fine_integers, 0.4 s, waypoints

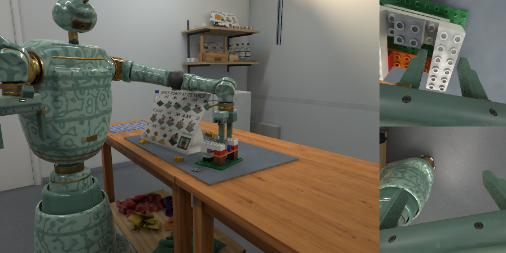R 295 -373 205, 0 0 -100, 0 -100 0, 110. L 658 256 99, 1 -1 -100, 22 98 0, 45. Base. Camera 1052 -825 386, -45 87 -20, 89 46 -1
29467,-37267,20509,31416,-10,-28,11000,65787,25586,9865,3488,31127,-89,4536,0,0,0

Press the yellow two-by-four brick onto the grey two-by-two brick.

29401,-37285,20544,31416,-7,-3,11000,65627,25858,11762,3476,31137,-87,4536,0,0,0
